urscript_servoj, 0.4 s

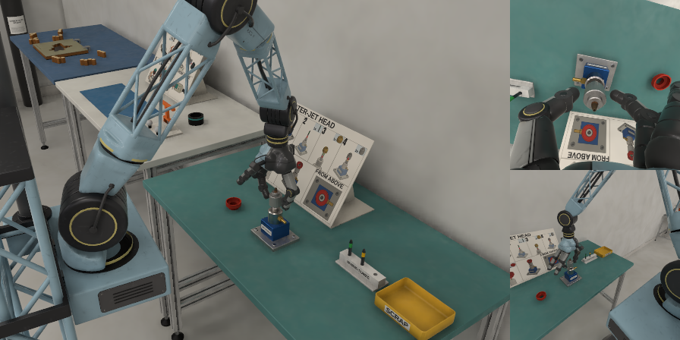R joints 13 30 35 121 -28 38 -64, 585 154 941, 0 0 -100, -26 97 0, 55, tips 0 -40 176, 30 124 157, 0 38 178, -30 124 157. Torso joints 506. Camera -50 -953 1734, 40 78 -48, 89 -46 0
servoj([0.2284, 0.5256, 0.6184, 2.1040, -0.4904, 0.6563, -1.1112])
rq_move(163)
set_thumb([0.000, -0.040, 0.176])
set_index([0.030, 0.124, 0.157])
set_middle([0.000, 0.038, 0.178])
set_ring([-0.030, 0.124, 0.157])
set_torso([0.506])

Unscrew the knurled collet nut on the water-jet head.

servoj([0.0570, 0.4771, 0.4058, 2.1035, -0.3105, 0.6170, -0.4402])
rq_move(164)
set_ring([-0.030, 0.124, 0.158])
